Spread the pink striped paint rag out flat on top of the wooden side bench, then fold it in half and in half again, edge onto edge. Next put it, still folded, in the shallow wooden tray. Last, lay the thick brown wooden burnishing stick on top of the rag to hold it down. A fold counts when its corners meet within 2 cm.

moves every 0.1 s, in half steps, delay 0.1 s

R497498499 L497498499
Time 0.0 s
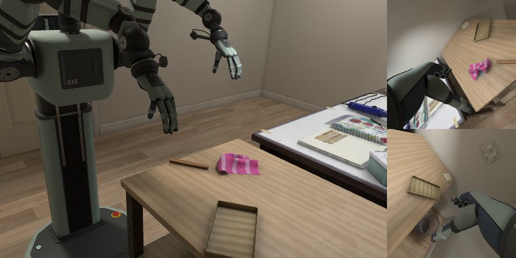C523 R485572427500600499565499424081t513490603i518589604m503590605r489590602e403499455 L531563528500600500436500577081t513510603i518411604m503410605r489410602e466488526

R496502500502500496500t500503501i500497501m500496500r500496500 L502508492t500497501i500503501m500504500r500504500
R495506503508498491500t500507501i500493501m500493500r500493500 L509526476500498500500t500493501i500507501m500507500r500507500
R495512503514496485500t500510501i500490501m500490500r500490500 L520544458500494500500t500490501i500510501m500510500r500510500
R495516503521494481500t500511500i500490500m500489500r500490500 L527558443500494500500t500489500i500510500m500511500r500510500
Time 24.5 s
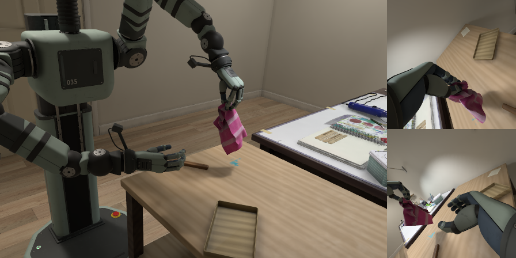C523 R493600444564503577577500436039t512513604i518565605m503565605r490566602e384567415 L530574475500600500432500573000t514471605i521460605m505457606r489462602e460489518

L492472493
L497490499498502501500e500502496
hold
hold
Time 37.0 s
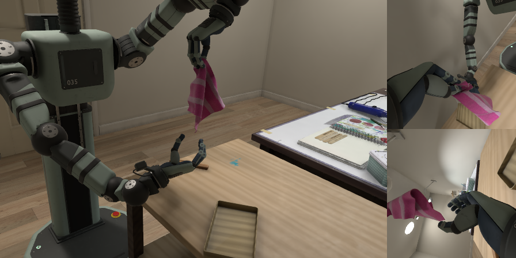C523 R504591445524431568597520485039t512513604i518565605m503565605r490566602e406596444 L505540455499600500586500552000t513471605i521461605m505457606r489462602e493503531

R503474521
R504474523
R504474523 L497498502
R504476523
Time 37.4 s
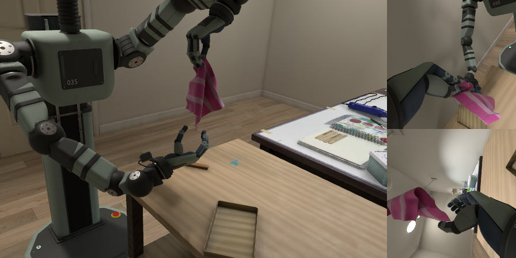C523 R506586449524430568597520487039t512513604i518565605m503565605r490566602e406594442 L504540454499600500586500550000t513471605i521461605m505457606r489462602e493504530

R501482518
R498490508
hold
hold
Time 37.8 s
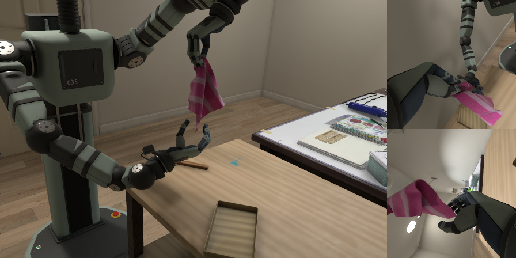C523 R507584452524431568597520487039t512513604i518565605m503565605r490566602e406592439 L505540455499600500586500550000t513471605i521461605m505457606r489462602e493504530

hold
hold
hold
hold
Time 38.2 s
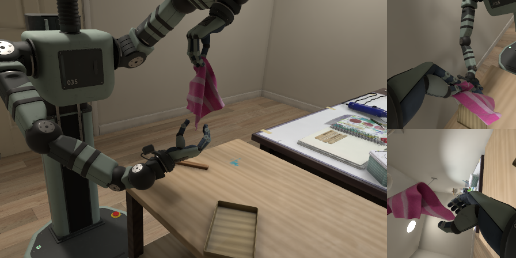C523 R507584452524431568597520487039t512513604i518565605m503565605r490566602e406592439 L505540455499600500586500551000t513471605i521461605m505457606r489462602e493504530

hold
hold
hold
hold
hold
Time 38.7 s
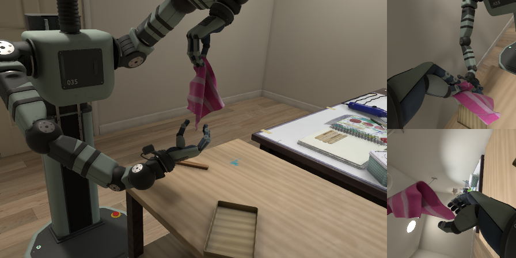C523 R507584452524431568597520487039t512513604i518565605m503565605r490566602e406592439 L505540455499600500586500551000t513471605i521461605m505457606r489462602e493504530

hold
hold
hold
hold
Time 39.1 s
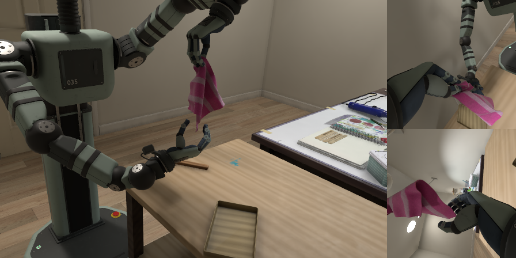C523 R507584452524431568597520487039t512513604i518565605m503565605r490566602e406592439 L505540455499600500586500551000t513471605i521461605m505457606r489462602e493504530

hold
hold
hold
hold
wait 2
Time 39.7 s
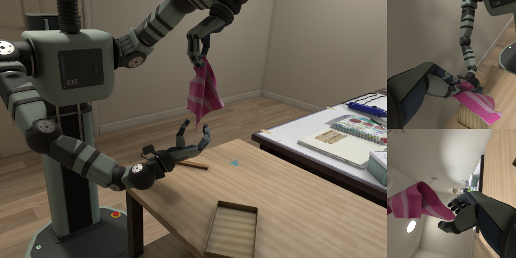C523 R507584452524431568597520487039t512513604i518565605m503565605r490566602e406592439 L505540455499600500586500551000t513471605i521461605m505457606r489462602e493504530

hold
hold
hold
hold
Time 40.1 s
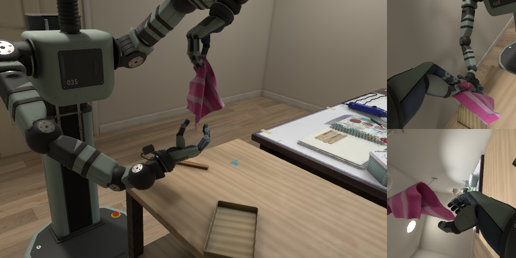C523 R507584452524431568597520487039t512513604i518565605m503565605r490566602e406592439 L505540455499600500586500551000t513471605i521461605m505457606r489462602e493504530

hold
Rt500504500i500496500m500497500r500497500
Rt500506500i500495500m500495500r500495500
Ri500495500r500495500
Rt500504500i500494500m500495500r500495500
Rt500504500i500494500m500495500r500495500
Ri500494500m500495500r500495500
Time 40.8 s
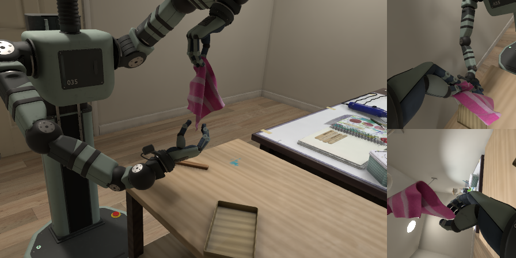C523 R507584452524431568597520487028t512519604i518559606m503560605r490561602e406592439 L505540455499600500586500551000t513471605i521461605m505457606r489462602e493504530

Rt500504500i500494500m500495500r500495500
Rt500504500i500494500m500495500r500495500
Rt500504500i500494500m500495500r500495500
Rt500504500i500494500m500495500r500495500
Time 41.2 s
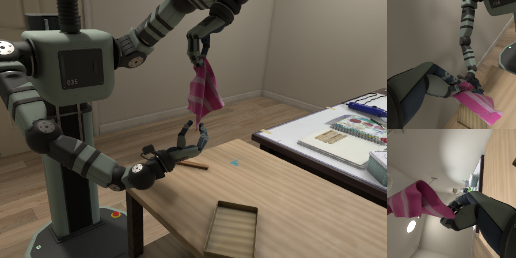C523 R507584452524431568597520487017t513523604i518552606m503553605r490555602e406592439 L505540455499600500586500551000t513471605i521461605m505457606r489462602e493504530

Rt500504500i500494500m500495500r500494500
Rt500504500i500494500m500495500r500494500
Rt500505500i500495499m500495500r500494500
Rt500505500m500495500r500494500
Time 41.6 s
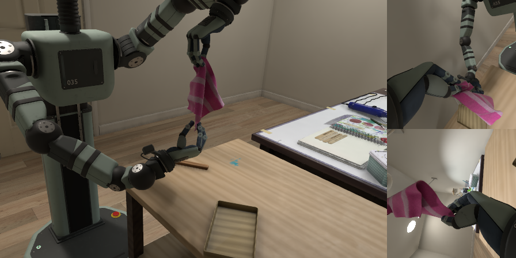C523 R507584452524431568597520487006t513528604i518545606m503547605r490548602e406592439 L505540455499600500586500551000t513471605i521461605m505457606r489462602e493504530

Rt500505500i500497499m500495500r500495500
Rt500505500i500495499m500495500r500494500
Rt500507499m500494499
Rt500506499i499497499m500497499
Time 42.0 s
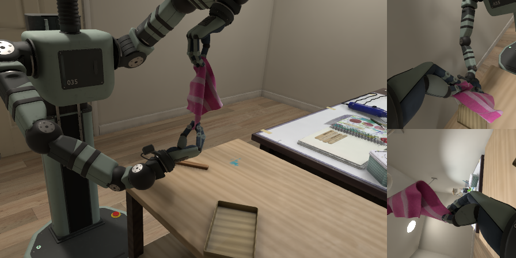C523 R507584452524431568597520487000t513530605i518543606m503543606r489541603e406592439 L505540455499600500586500551000t513471605i521461605m505457606r489462602e493504530

Rt501515495i499493497m501494497
Rt502523491i498488495m501492496
Rt502526489i498486494m501491495
hold
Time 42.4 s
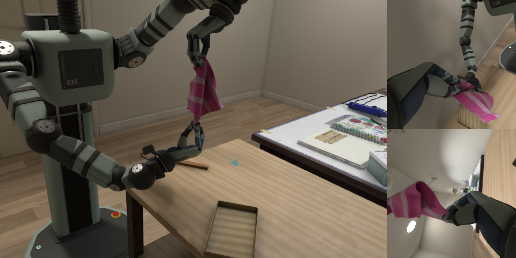C523 R507584452524431568597520487000t512530606i517542605m504542607r490538603e406592439 L505540455499600500586500551000t513471605i521461605m505457606r489462602e493504530

hold
hold
hold
hold
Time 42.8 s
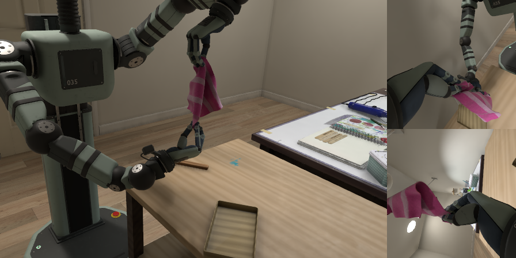C523 R507584452523430568597520487000t512530606i520541605m504542607r490538603e406592439 L504540454499600500586500551000t513471605i521461605m505457606r489462602e493504530

hold
hold
hold
hold
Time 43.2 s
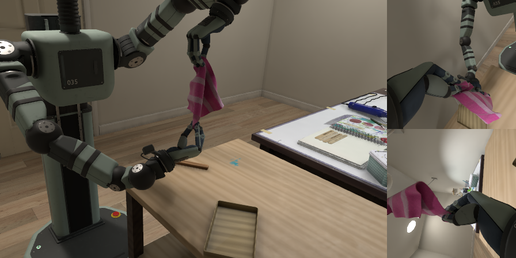C523 R507584452524431568597520487000t512530606i520541605m504541606r490538603e406592439 L505540455499600500586500551000t513471605i521461605m505457606r489462602e493504530

hold
hold
hold
hold
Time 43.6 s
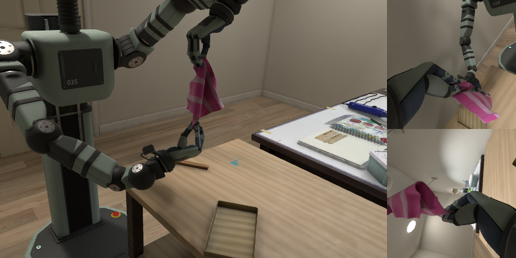C523 R507584452524431568597520487000t512531606i520541605m504542606r490538603e406592439 L505540455499600500586500551000t513471605i521461605m505457606r489462602e493504530

hold
hold
hold
hold
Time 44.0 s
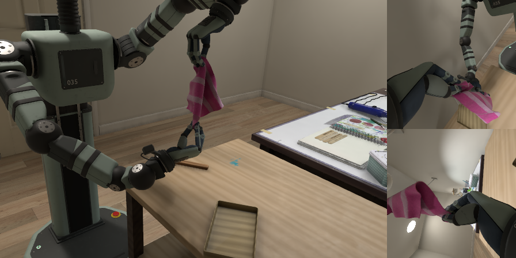C523 R507584452524431568597520487000t512531606i520541605m504542606r490538603e406592439 L505540455499600500586500551000t513471605i521461605m505457606r489462602e493504530

hold
hold
hold
Le496500489
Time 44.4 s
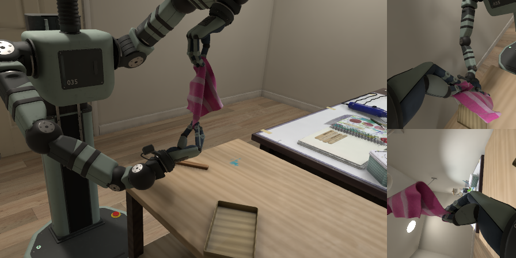C523 R507584452524431568597520487000t512531605i520541605m504542606r490538603e406592439 L505540455499600500586500551000t513471605i521461605m505457606r489462602e493504530

hold
R496494500493500504500 L499500510500496504500
R494490497479502508500 L510506529504488514500
R493486495468502512500 L520510542506480522500
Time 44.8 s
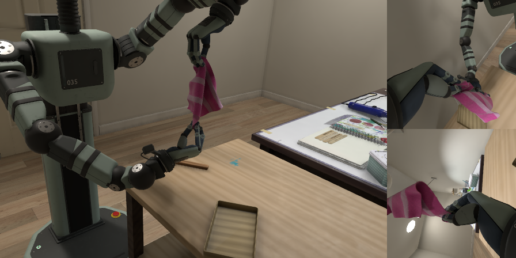C523 R507584452524432569597521487000t512531605i520541605m504542606r490538603e405591438 L505540455498600501586502552000t513471605i521461605m505457606r489462602e493503530

R491486496464502514500 L523512547508476526500
R490484494464502514500 L522512545507476528500
R490486494464502514500 L521514544507476528500e530528531
R490486494464502514500 L520518542506476527500e528530528
